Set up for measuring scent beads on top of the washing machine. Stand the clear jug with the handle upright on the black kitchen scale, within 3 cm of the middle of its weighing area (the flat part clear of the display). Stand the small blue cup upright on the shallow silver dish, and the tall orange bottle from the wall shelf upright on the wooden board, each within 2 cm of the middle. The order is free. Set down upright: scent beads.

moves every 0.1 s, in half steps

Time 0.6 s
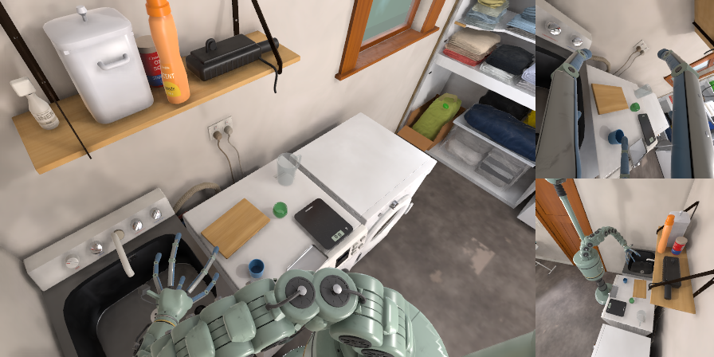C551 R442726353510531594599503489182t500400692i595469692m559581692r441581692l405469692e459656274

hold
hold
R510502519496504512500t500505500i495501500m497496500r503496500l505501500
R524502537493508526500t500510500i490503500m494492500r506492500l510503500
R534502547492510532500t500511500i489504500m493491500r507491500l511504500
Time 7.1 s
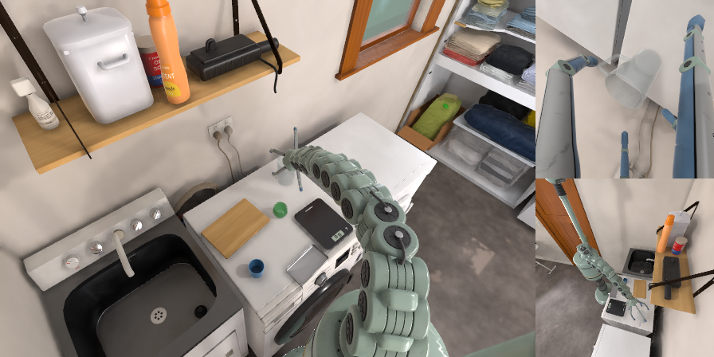C551 R526755485490575565401500485156t500416691i636456668m550568692r450568692l362455665e546661393

R500558526t500498501i502499498m497496501r503496501l500500501
R500554519t500511503i499500501m490486502r510486502l503501503e497572502
R499546513503500501500t500501500i502499498m500500499r500500499l500500501e489558502
R500534512t500506500i501500499m498497500r502497500l501500501e490544499
R502528506t500496498i502499498m505507499r495507499l498499498e494536494
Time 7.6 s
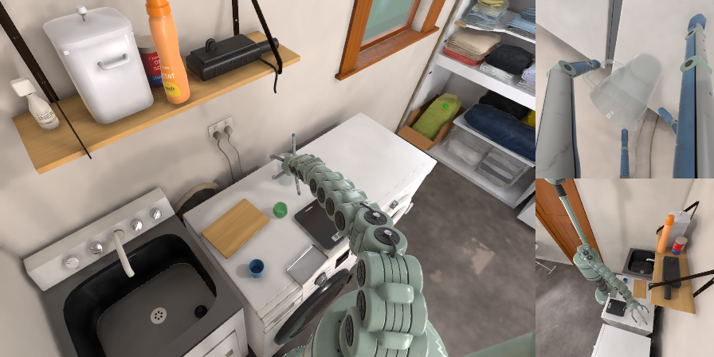C551 R526767489490575566401500485141t500422693i636456668m545562692r455562692l362455666e546680394

R501514504e494520499
Re496506501
hold
hold
hold
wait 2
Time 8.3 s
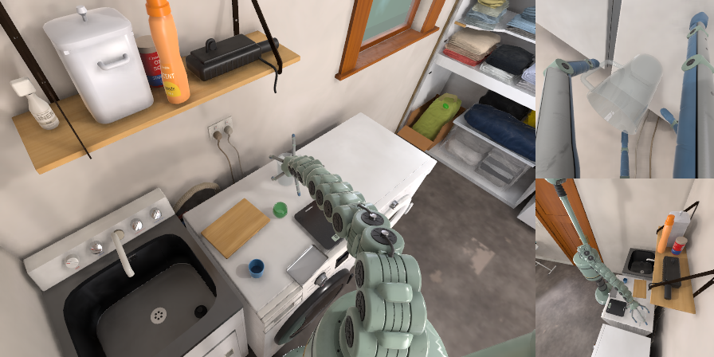C551 R526767490490574566401500485151t500419692i638455666m548566692r452566692l362455665e545683393

R503502501
hold
R502500499
hold
hold
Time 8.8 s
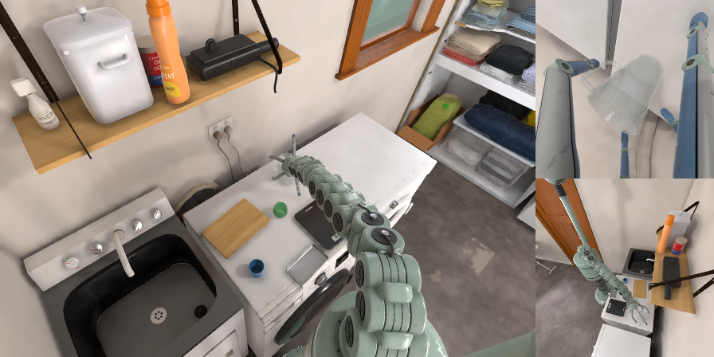C551 R526768489490574566401500485151t500419692i638455666m548566692r452566692l362455665e546683393

Rt500508500m498497500r502497500
hold
Rt500505500m498497500r502497500
Rt500499500m498497500r502497500
Rt500499500m498497500r502497500
Rt500501500m497497500r503496500
Rt500503500m497496500
Rt500503500r503496500
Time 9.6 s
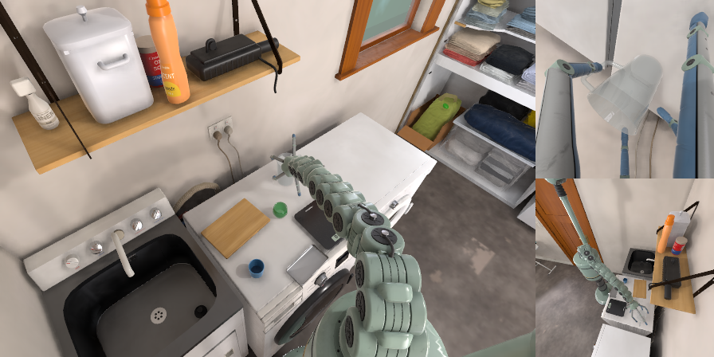C551 R526768489490574566401500485134t500427692i638455666m543559692r457559692l362455665e546683393

Rt500503500m497496500r503496500
Rm497496500r503496500
Rt500503500m497496500r503496500
Rt500503500m497496500r503496500
Rt500503500m497496500r503496500
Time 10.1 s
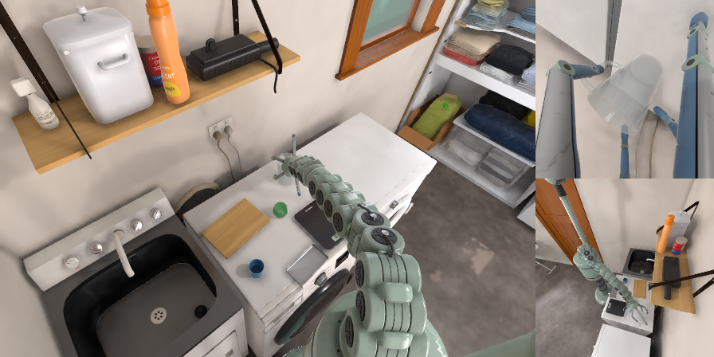C551 R526768489490574566401500485121t500431692i638455666m539553692r462553692l362455665e546683393

Rt500504500m497496500r503496500
Rt500504500m497496500r503496500
Rt500504500m497496500r503496500
Rt500504500m497496500r503496500
Rt500504500m497496500r503496500
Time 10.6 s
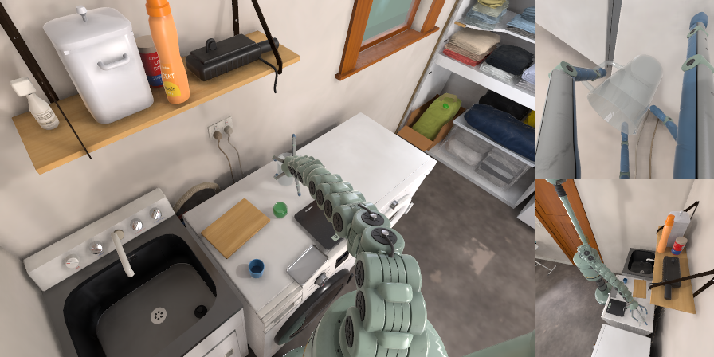C551 R526768489490574566401500485106t500438691i638455666m534547692r466546692l362455665e546683393

Rt500504500m497496500r503496500
Rt500503500m497496500r503496500
Rt500504500m497496500r503496500
Rt500505500m497496500r500500499
Rt500501500m497496500r499501500
Rt500507499i499500501m496495499r504494499l502501502
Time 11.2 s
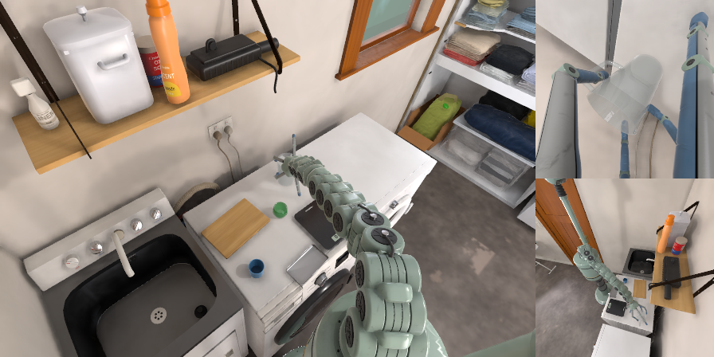C551 R526768489490574566401500485096t500442692i638455666m530541692r468543691l362455665e546683393

Rt500516498i495502504m492489498r509488498l508503507
Rt500525496i491503508m488483496r513482497l509503508
Ri491503508l509503507
Rt500525496i491503507m487483496l509503507
Ri491503507m488483497l509503507
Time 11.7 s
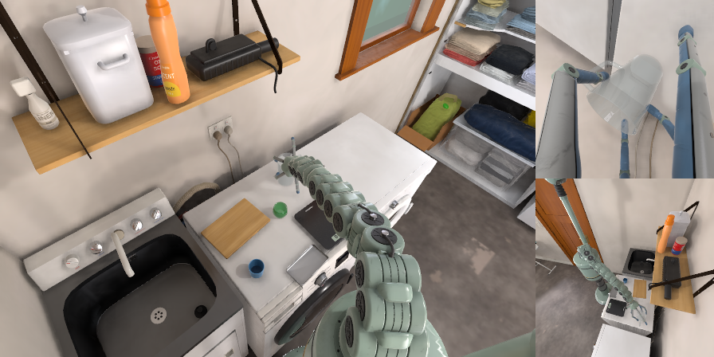C551 R526768489490574566401500485091t500444691i625459677m529540691r470541691l375460677e546683393

Ri492503506l510503506
Ri491503506m488483497r512483497l510503506
Ri494502504l510503506
Ri496501502l510503505
R498500501i496501502l510503505
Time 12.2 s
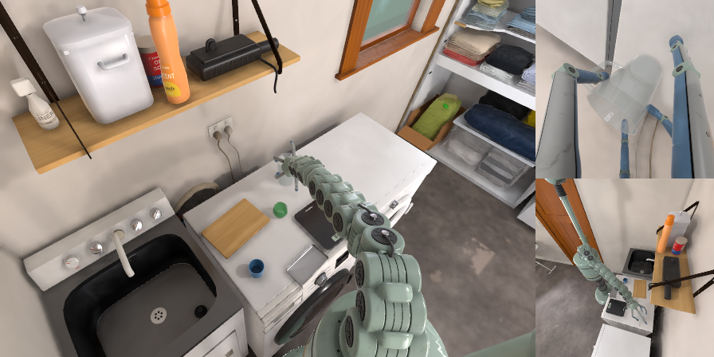C551 R526768489490574566401500485091t500444691i615463684m529540691r470541691l392465687e546683393

hold
Ri495502502m489483497l504501502
Ri495502502m489482497
Ri495502502m489482497
R500498500i494502503m489482497
R500488500m489482497e494480506
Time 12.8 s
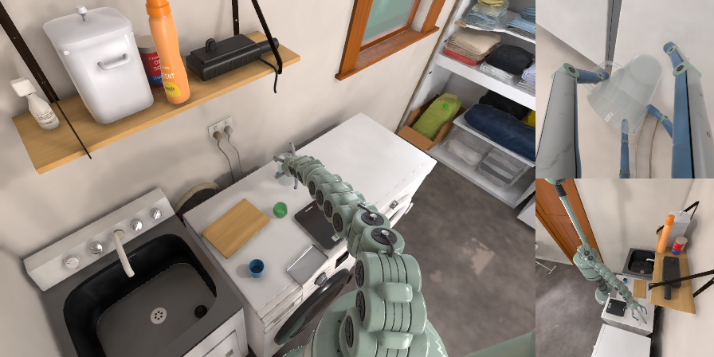C551 R526767490490574566401500485091t500444691i604466689m529540691r470541691l397467689e546683393

R500476500m489482497e490456507
R500460500m489482497
R499446503m489482497
R502446503m489482496
R503450501m489482496
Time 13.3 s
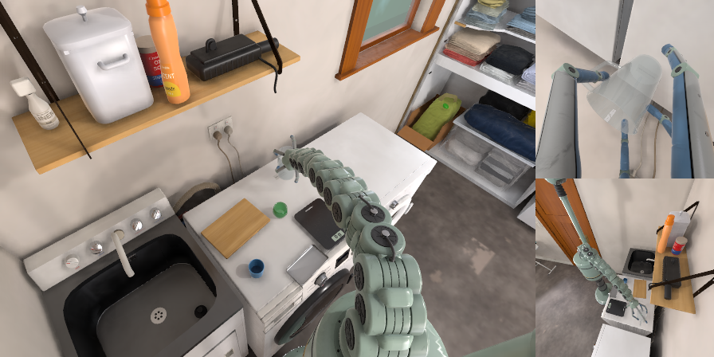C551 R526756490490574566401500485091t500444691i603467689m529540691r470541691l397467689e544669395

R502458499m490482496
R500460500m490482497
R501480497m490482497
R499492498m490482497r511483497
Rm490482496
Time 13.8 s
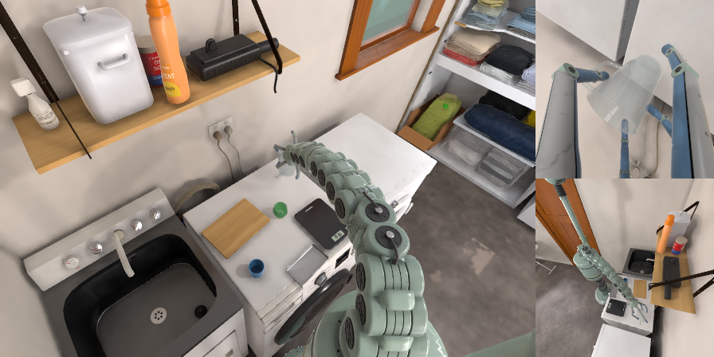C551 R526750489490574566401500485091t500444691i603467689m529540691r470541691l397467689e544661395

Rm490481496
R502500499m490481496
R508500487m490481497r511483497
R517502472500504500500m491481497r511483497
R521500462499506498500m491481496r511483497
R523504459497506499500m491481496r511483497
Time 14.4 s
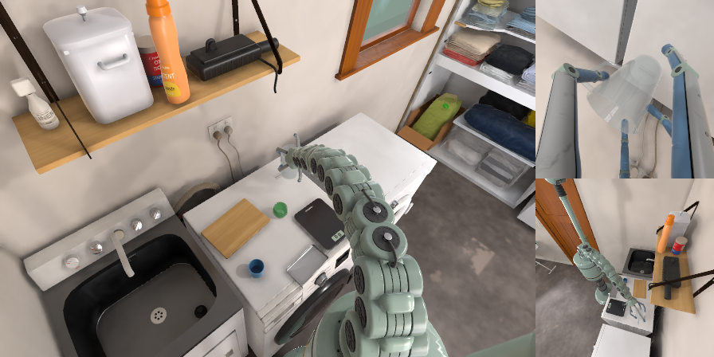C551 R530750484491574566401500487091t500444691i603467689m529540691r470541691l397467689e543656394

R524500460m491481496r511483497
R524502456497504499500m491481497r511483497
R519500456499506498500m491481497r511483497
R521500455499506498500m491481497r511483497
R527500454499506498500m491481497r511483497
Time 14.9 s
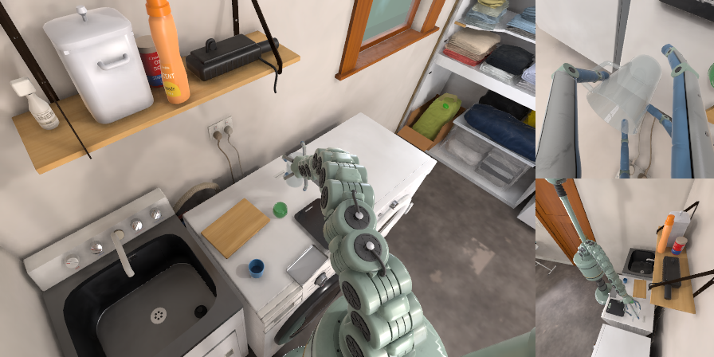C551 R536750472493574567400499491091t500444691i603467689m529540691r470541691l397467689e544650387

R532502450498508497500m492481497r511483497e511492459
R533504445498508497500m492481497r511483497e514498455
R532504443497506499500m492481497r511483497
R528506448497504499500m492481497r511483497e525502457
R528504455499504498500m492481497r511483497e537496473
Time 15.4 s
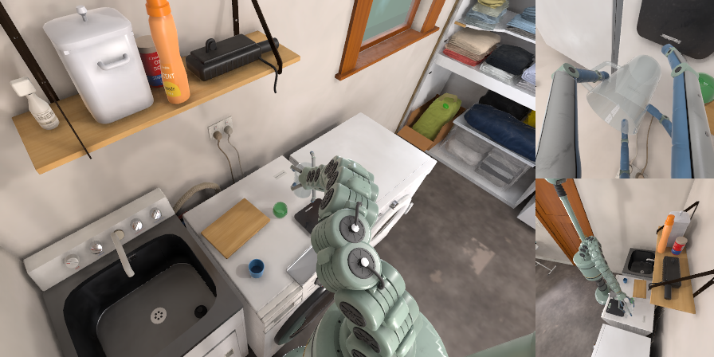C551 R543751458496575566400499496091t500444691i603467689m529539691r470541691l397467689e550649376

R527502458499506498500m492481497r511483497e548488485
R532504447499506498500m492481497r511483497e562484493
R540500438499506498500m493481497r511483497e575482494
R545504430m493481497r511483497e578486492
R548510428498504501500m493481497r511483497e574496485
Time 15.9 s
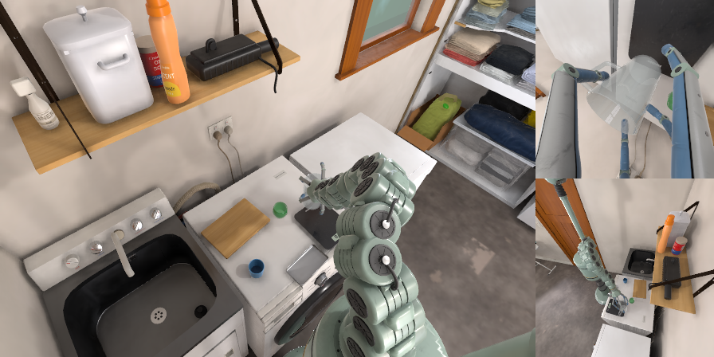C551 R551751444501575566400501501091t500444691i603467689m529539691r470541691l398467689e567645372

R543516434498504501500m493480497r511483497
R534526446m493480497r510483497
R525534462498502501500m493480497r510483497
R515540476m493480497r510483497
R508538487m493480497r510482497e499528506
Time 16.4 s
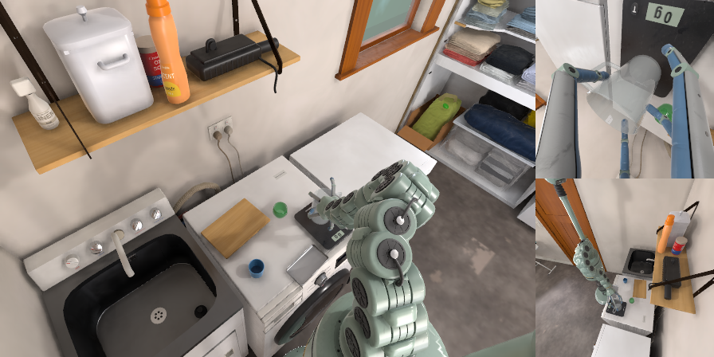C551 R560759429502575566400500504091t500444691i603467689m529539691r470541691l398467689e578652368

R504528495m494480497r510482497e491518511
R502518499m494480497r510482497e491510508
Rm494480497r510482497e491504508
Rm494480497r510482497
Rm494480497r510482497
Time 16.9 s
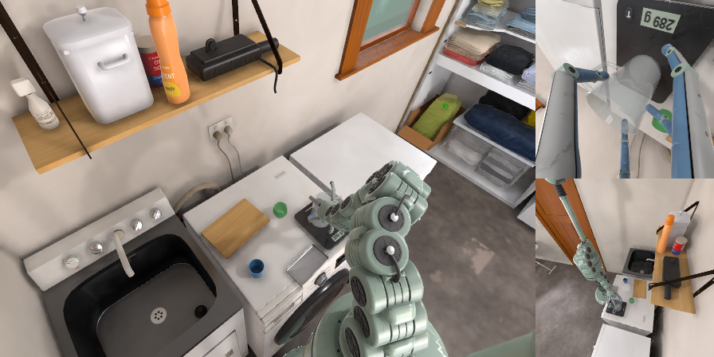C551 R561763429502576565400500503091t500444691i603467689m528539691r471541691l398467689e576655370

R499502498m494480497r510482497
Rt500514499m497489499r505490499
Rt500501500m500499500r501499500
R499500498t500499500m501501500r500501500
R499498498t500499500r499501500
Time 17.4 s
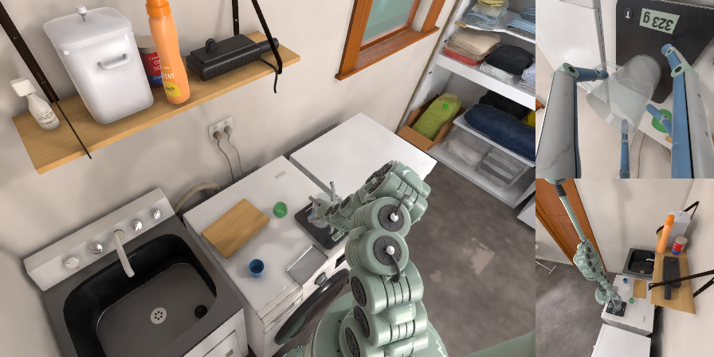C551 R561763428502576565400500504094t500442692i603467689m529540691r470542691l398467689e576655370

R500494500t500499500m501502500r499502500
R500488500t500498500m502502500r498502500
R500480500t500488500i513496493m507509500r493509500l487496493
R501470502t500481500i522493487m513518500r488516500l480494489
R502462503t500477500i526491483m515520500r487518500l480494488
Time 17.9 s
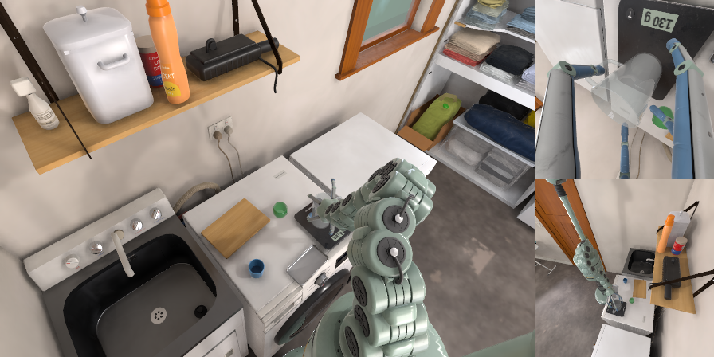C551 R561759428502576565400500504120t500428692i615463683m537551692r462552692l385463683e577651369

R501462502t500483500i518494487m511515500r490514500l482494488
R500474500t500492500i512496490l486495489
Rt500499500i507498494l489497491
Rt500503500
R500500500t500504500i502499498l497499497
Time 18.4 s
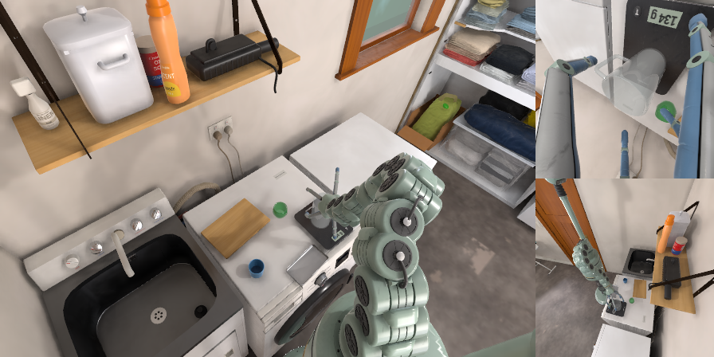C551 R561753428503576565400500504153t500414692i637455666m548566692r452566692l363455667e578646369

Rt500504500
R500496500t500504500
R500484500e506484494
R500466500e506468494
R498454501e501456502
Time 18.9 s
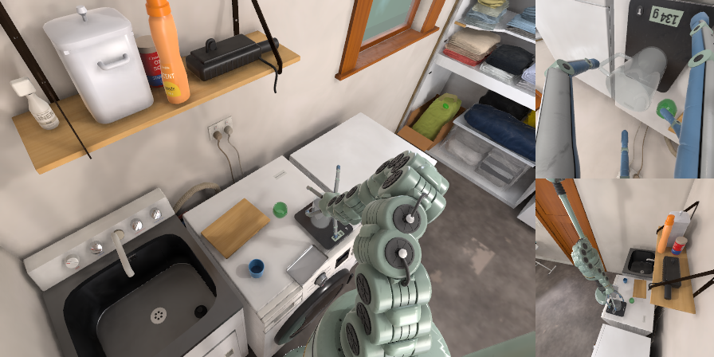C551 R561749428502576565400500504150t500419692i638455666m548566692r452566692l362455666e579642368

R498450501e498448501
R500450500e500450500
R502458499e502458499
R500472500e501470502
Re499486503
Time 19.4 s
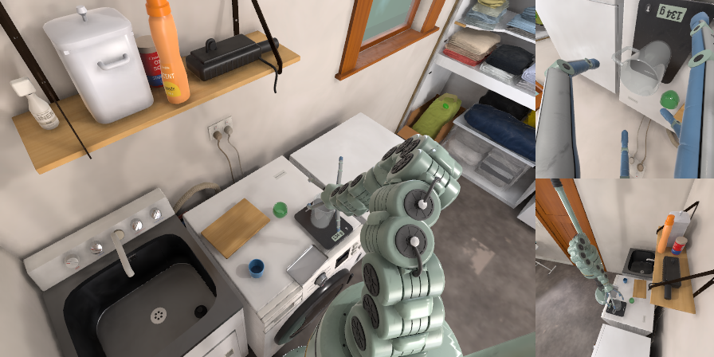C551 R560737428502576565400500504150t500419692i638455666m548566692r452566692l362455666e579630368

R501500502e501498502
Re503500498
Re502496499
hold
hold
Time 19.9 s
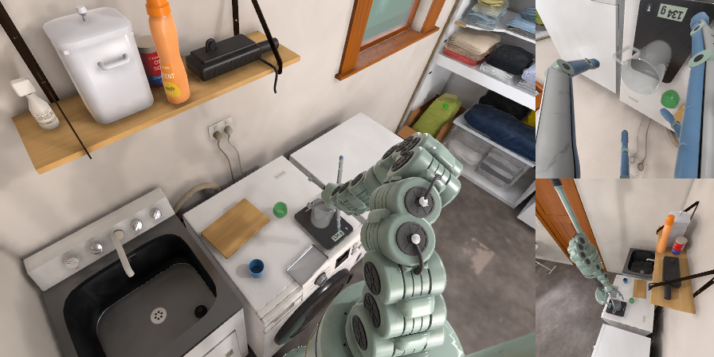C551 R561737428502576565400500504150t500419692i638455666m548566692r452566692l362455666e579630368

Rt500496500i494502506m502503500r498503500l506502506
Rt500490500i480507515m506508500r494508500l520507515
Rt500487500i466511522m509512500r491512500l534511522
Rt500490500i466511518m508511499r492511499l534511518
Rt500492500m505506500r495506500
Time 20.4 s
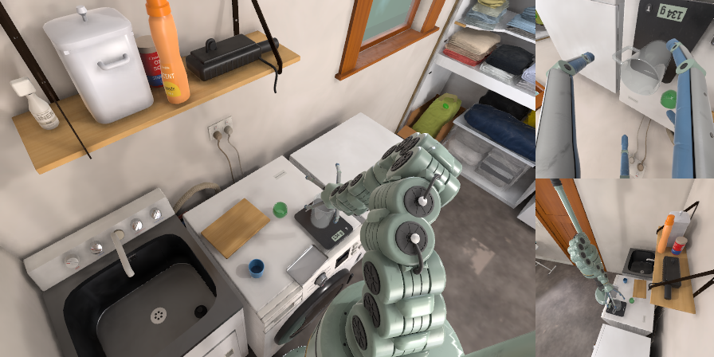C551 R561737428502576565400500504181t500405692i604466688m557579691r443579691l396466688e579630368

hold
hold
hold
R484500487498490497500t500503500i496501501m498497500r502497500l504501501
R467500472497482492500t500509500i490503501m495493500r505493500l510503501
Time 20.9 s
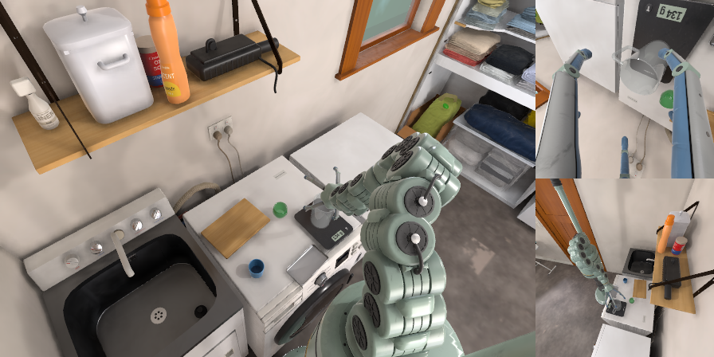C551 R560737428502576565400500503182t500400692i596469691m559581692r441581692l404469691e578630369

R454500463495474489500t500511499i488504500m493491499r507491499l512504500
R448502460494470487500t500509499i490503499m494491499r506491499l510503499
R444506455494468487500t500506500i490503500m493491500r507491500l510503500
R443508454494468487500t500505500i489504500m493490500r508490500l511504500
R445508457496468486500t500506500i488504500m492490500r508490500l512504500e462500504
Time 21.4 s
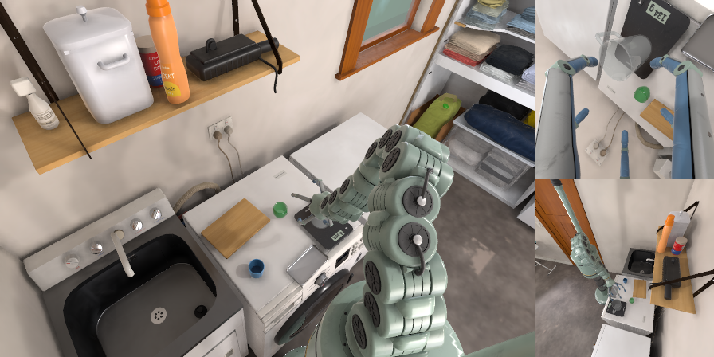C551 R546738416494579561403511477153t500415692i578475692m548566691r452566691l422475692e568627370

R445510457497468488500t500508500i489503500m493490500r507490500l511504500
R445514457497466488500t500508500i489504500m493490500r507490500l511504500
R445516457497466488500t500509500i489504500m493490500r507490500l512504500
R445518460497468488500t500509500i489504500m493490500r507490500l511504500
R446522459497468488500t500510500i489504500m493490500r507490500l511504500
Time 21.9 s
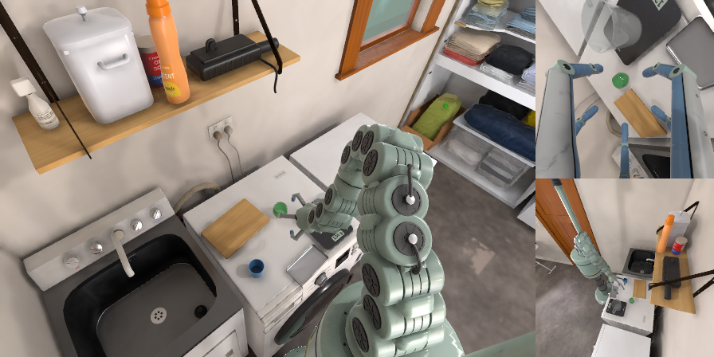C551 R529743403485582555419522445112t500430691i557481691m535548691r466547691l443482691e553628370

R449524459497468488500t500510500i495502500m497496500r503496500l505502500e437510499
R450524461497466488500t500510500i495502500m497496500r503497500l505502500
R449526462498466487500t500510500e435514492
R446530459498466487500t500503500i499500500m500499500r500499500l501500500
R446530459498468487500t500509499i485505498m491488498r509487498l515505498
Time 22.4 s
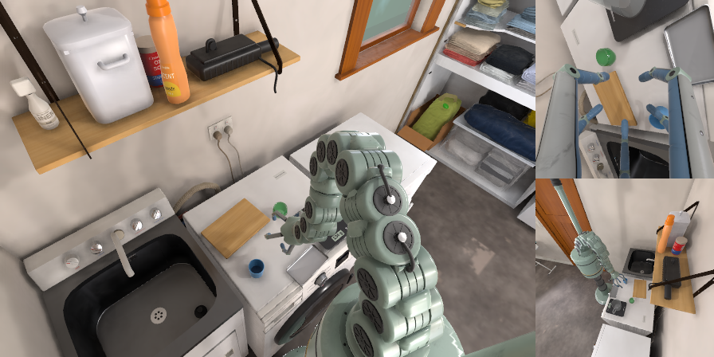C551 R517749393480585549441529425092t500445691i549484692m530541691r470541691l451484691e535633369

R449530462500468488500t500502500i499500500m500499500r500499500l501500500e437524484
R451534463500466488500t500506500i494502500m497496500r503496500l505502500
R455536460498466489500t500500501i507498501m504506501r496506501l493498501
R455536460498466489500
R454534463501468490500t500499500
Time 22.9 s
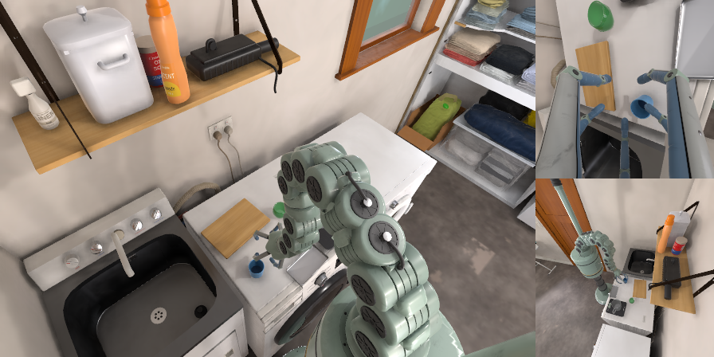C551 R503759381475588540471533410083t500450692i545485692m528538691r472538691l455485691e517640363

R456530466502470492500
R460526472502474492500
R467522476500478493500
R477518479499484496500e476512485
R490510488501492497500e491506494
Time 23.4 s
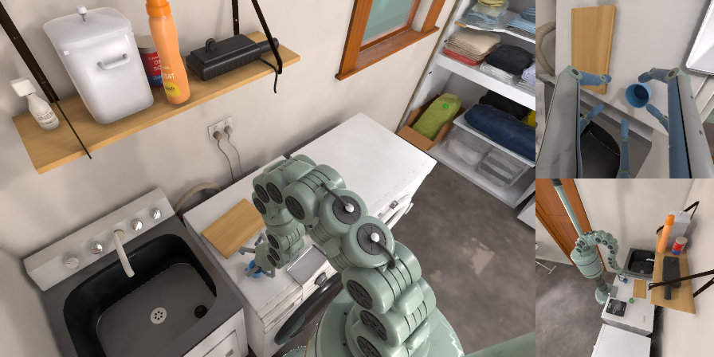C551 R492767373473590534497535406087t500450692i548484692m529540691r471540691l452485692e504645356

hold
hold
hold
R502516496
R506534491
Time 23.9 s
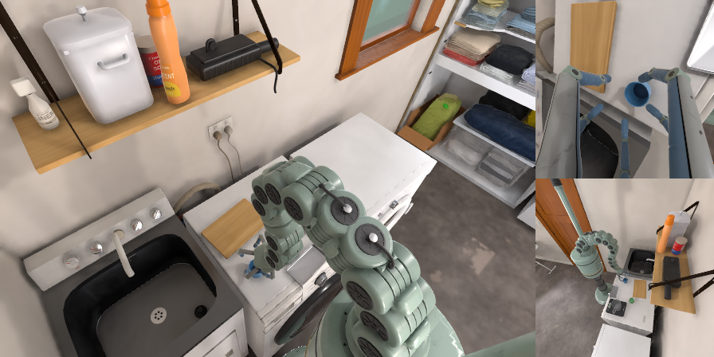C551 R491767372473590534499535406087t500450691i548484692m529540691r471540691l452485692e503647356

R507546493
R505550497500500500500
R503546498
R502540499
R502532499
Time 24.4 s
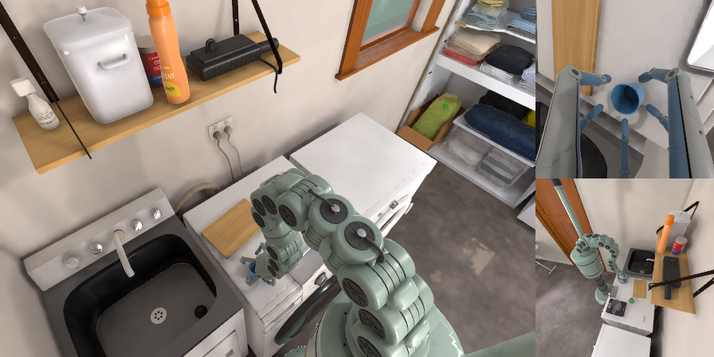C551 R493781370473590534499535406087t500450691i548484692m529540691r471540691l452485692e503660356

R498522501
R498510501
hold
hold
Rt500505500i495502500m497496500r503496500l505502500
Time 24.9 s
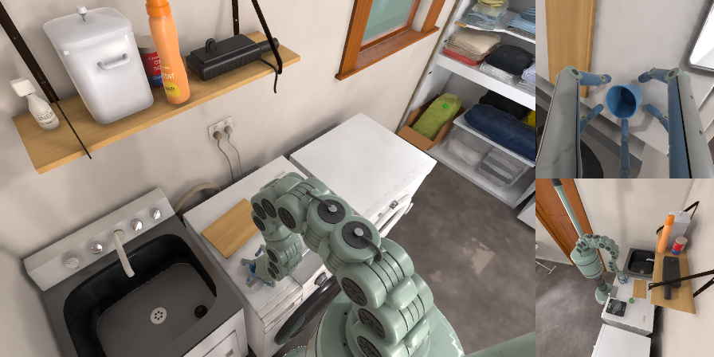C551 R493784371473590534499535406087t500450691i548484692m529540691r471540691l452485692e503663356

hold
Rt500505500i495502500m497496500r503496500l505502500
Rt500505500i495502500m497496500r503496500l505502500
Rt500505500i495502500m497496500r503496500l505502500
Rt500505500i495502500m497496500r503496500l505502500
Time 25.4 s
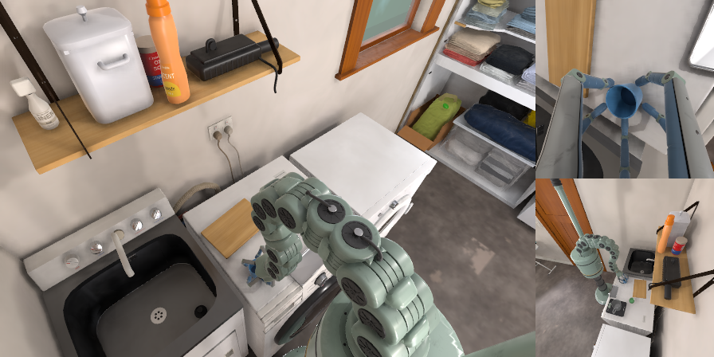C551 R493784371473590534499535406069t500459692i539487692m524533691r476533691l461487692e503663356

Rt500505500i495502500m497496500r503496500l505502500
Rt500505500i495502500m497496500r503496500l505502500
Rt500505500i495502500m497496500r503496500l505502500
Rt500501500i495502500m500499500r503496500l501500500
Ri495502500r503496500
Rt500504499i497501499m497497499r502498499l505502499
R500502500t500507498i494502498m495493498r503495498l509503498
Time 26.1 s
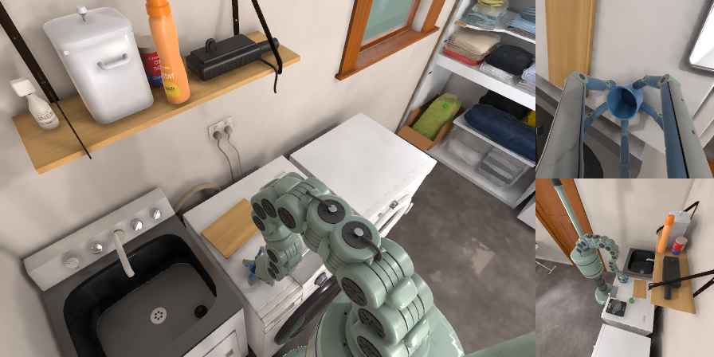C551 R493784371473590534499535406061t500463692i532489692m522531692r480528692l465488692e503663356

hold
R499494498
R499484498t500505499
R500472500
R499464503
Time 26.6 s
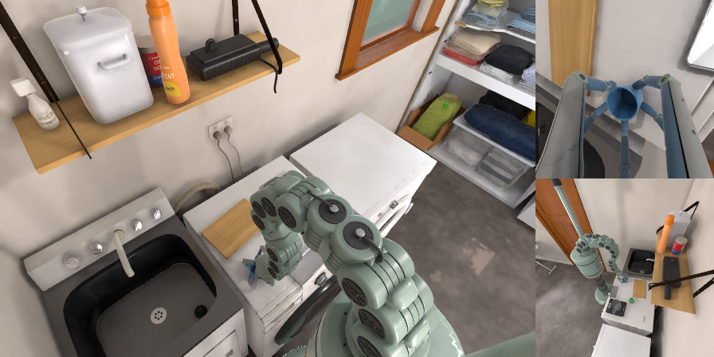C551 R493781370473590534499535406057t500466691i532490691m521529691r480528691l468489691e503660356

R499462503i493502499r504494499l505502499
R501468497
R501478497i493502498m497496499e505476504
R498490501i494502498r504495499
hold
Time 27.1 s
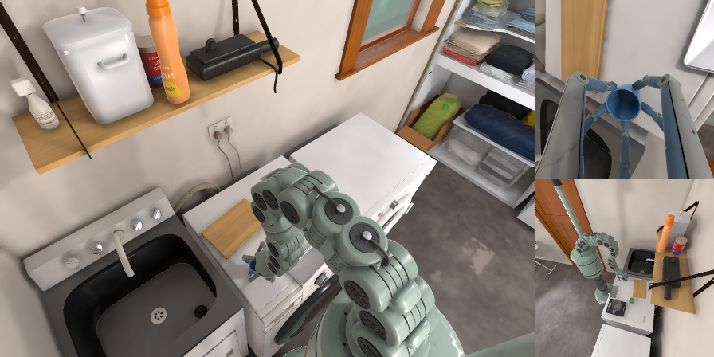C551 R493773370473590534499535406056t500466691i531490691m521529691r480528691l468490691e503653356

hold
hold
R514500503500506500500
R529500505500512500500
R545500506500516500500
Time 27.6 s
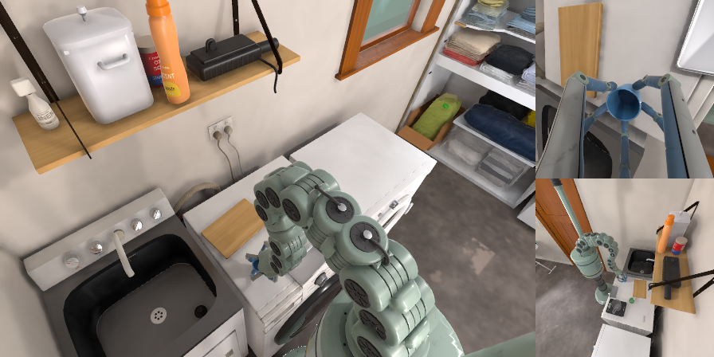C551 R496773371475590535495535407056t500466691i532490691m521529691r480528691l468490691e505653357

R555500507500520500500
R569502510500526500500
R580500512500528500500e561508527
R588500514500530500500e576510531
R591502514499530498500i494503498r505494498l504502499e576512529
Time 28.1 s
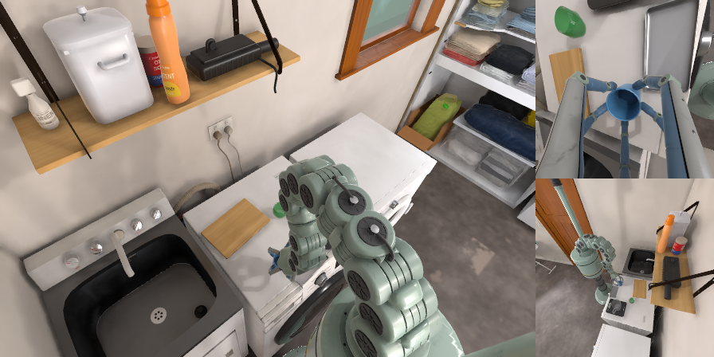C551 R516773374483590540473535410056t500466691i532490691m521529691r480528691l468490691e520655363

R588502514499526498500e574510525
R584502514502522499500e574508521
R577506511502520499500e571510518
R566510509500516500500t500502500i494503499r504495498l504503499
R553518508499510498500
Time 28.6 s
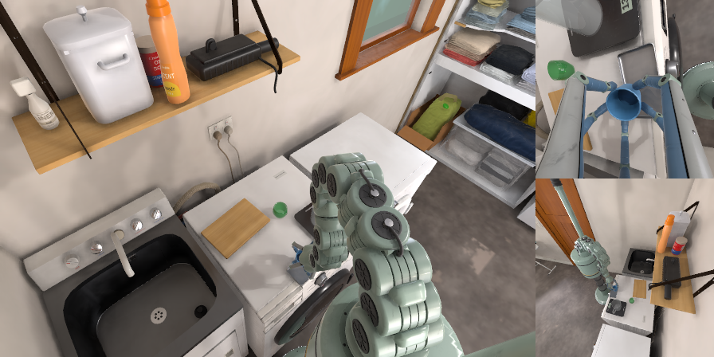C551 R539775378492590543454535418056t500466691i532490691m521529691r480528691l468490691e541658369

R543526507499506498500
R528532506
R515532505i494503499r505495499l504503499
R506524501i494503499r505495499l504503499
R501518497i494503498l504503499
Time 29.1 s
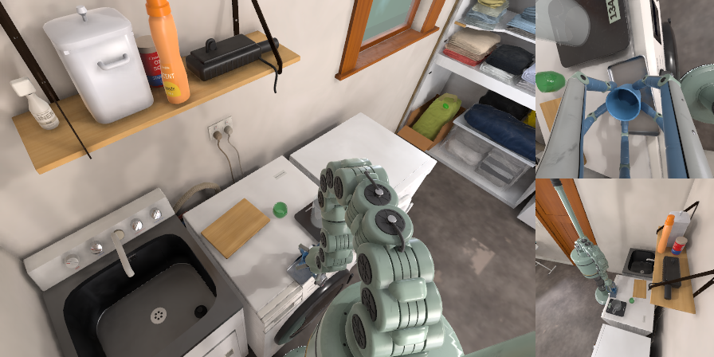C551 R545783380493590543453535419056t500466692i531490691m520528691r480527691l467489691e547665370

R501512497i494503498r505495498l504503498
Ri495503499m497497500l505503499
hold
hold
R500500500i496502499m498498500r503496499l505502499
R500498500t500501500i499501500m499499500r501499500l501501500
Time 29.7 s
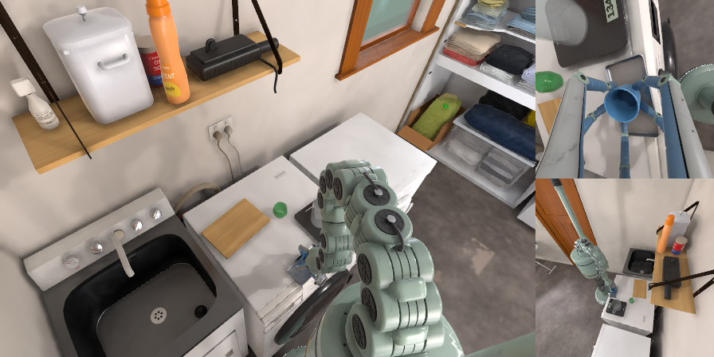C551 R545783379493590542453535419056t500466692i531490691m520528691r480527691l467489691e547666370

Rt500499500i501500500m500501500r500501500l499500500
R501496502t500498500r499501500l498500500
R500486500t500498500i502499500m501502500r499501500l498499500
R502472499t500497500i502499500m502502500r499502500l498499500
R502452496t500494500i507498500m503505500r497504500l495498500e508456502
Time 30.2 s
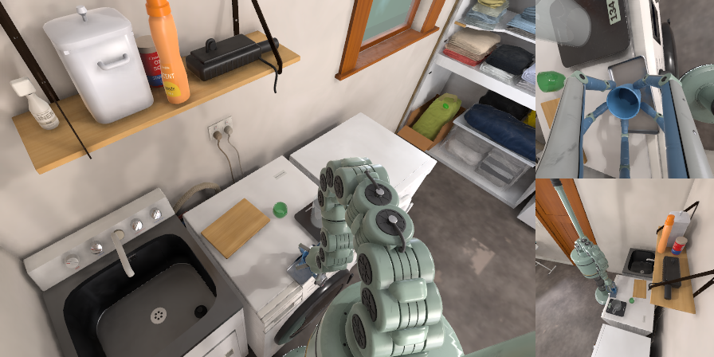C551 R545780379493590543453535419061t500463692i533489691m522530691r479529691l464488692e547663370

R500436500t500491500i510497500m505507500r494508500l492497500e507438503
R488426515503500501500r496506500l494498500
R475420528504500502500t500497500
R460422545506500506500
R455426559507502507500
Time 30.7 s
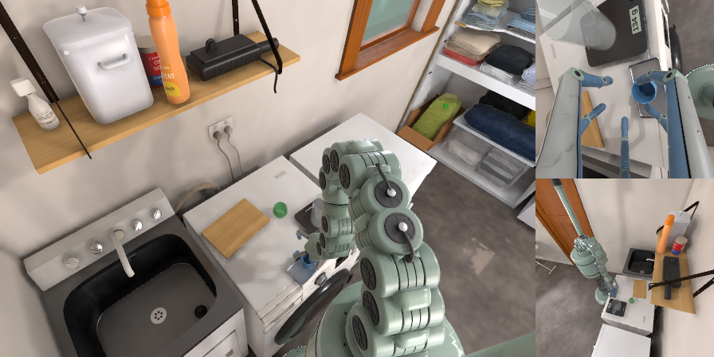C551 R540760384492589545453536420078t500454692i543486691m527536691r474536691l457486692e544643370

R451428561507502507500
R451428561509500506500
R452424558510500508500
R451422549508500509500
R450416545508500509500
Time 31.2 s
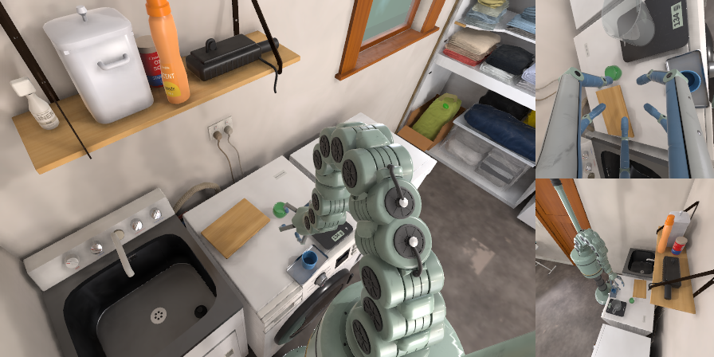C551 R527739400486584552449539423078t500454692i543486691m527537691r474536691l457486692e537621368

R452414536508500509500
R453410534509500511500
R454410528509500511500e523430473
R452410522509500511500e525434472
R451406520509500513500
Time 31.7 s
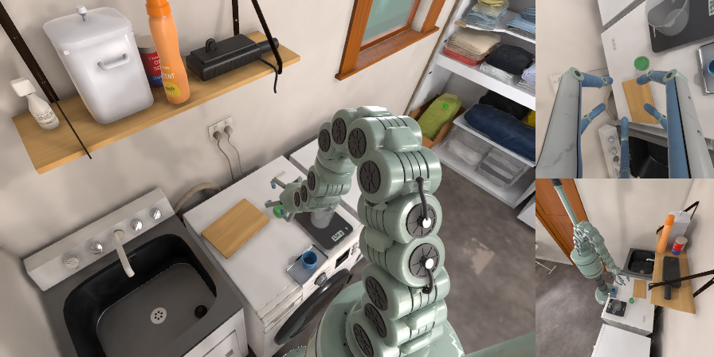C551 R513715409480578559445541427078t500454692i543486691m527537691r474536691l457486692e537601360

R451408516509498513500
R452408515509498513500
R452408515507498514500
R454406514508498516500e518446466
R457408511508498516500e525452469
